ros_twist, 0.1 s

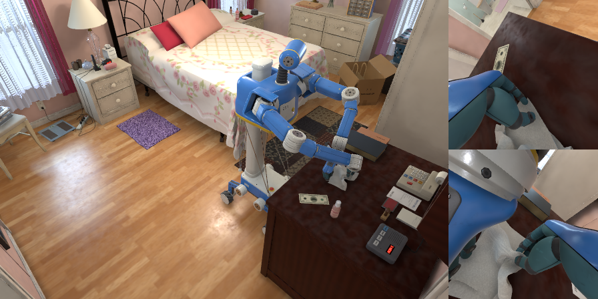R 631 -63 879, -10 0 -100, -2 100 0, 0, tips 14 41 122, 21 55 124, 4 57 124. L 550 -126 848, 15 25 -96, -3 97 25, 10, tips 15 -28 124, 15 -63 125, 6 -43 74. Base. Camera 1011 -1387 2121, -55 51 -66, 69 72 -2

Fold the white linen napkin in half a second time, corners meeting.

right_twist: {linear: {x: 0.000, y: 0.000, z: 0.000}, angular: {x: 0.00, y: 0.00, z: 0.00}}
right_gripper: {position: 0.000}
right_thumb: {thumb_x: 0.000, thumb_y: 0.000, thumb_z: 0.000}
right_index: {index_x: 0.000, index_y: 0.000, index_z: 0.000}
right_middle: {middle_x: 0.000, middle_y: 0.000, middle_z: 0.000}
left_twist: {linear: {x: 0.005, y: -0.009, z: 0.005}, angular: {x: 0.00, y: 0.00, z: 0.00}}
left_gripper: {position: 0.013}
left_thumb: {thumb_x: 0.000, thumb_y: 0.000, thumb_z: 0.000}
left_index: {index_x: 0.000, index_y: 0.000, index_z: 0.000}
left_middle: {middle_x: 0.000, middle_y: 0.000, middle_z: 0.000}
cmd_vel: {linear: {x: 0.000, y: 0.000}, angular: {z: 0.00}}
